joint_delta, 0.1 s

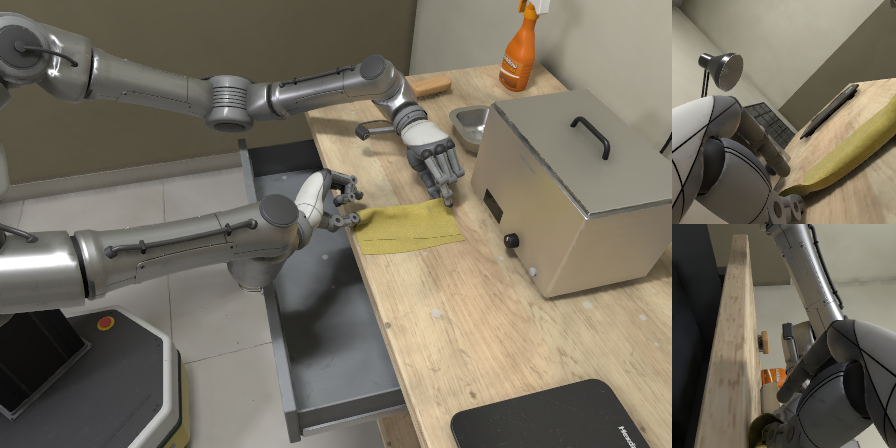R joints 95 -3 -94 44 -149 -22 -162, 623 419 910, 52 69 -50, -56 72 41, 12, tips 15 31 134, 17 71 135, 7 47 79, -11 43 71. L joints 27 50 12 74 102 -58 -64, 739 517 904, 61 -33 -73, -52 53 -67, 9, tips 16 -35 133, 16 -73 136, 7 -47 76, -11 -44 70. Torso joints 636. Camera 906 -113 1494, -36 59 -72, 85 52 0

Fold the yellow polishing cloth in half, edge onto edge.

R500498499497499499502501t500499500i500500500m500500501r500500500 L500499500496500499498513t498513502i500500500m499500502r500501501
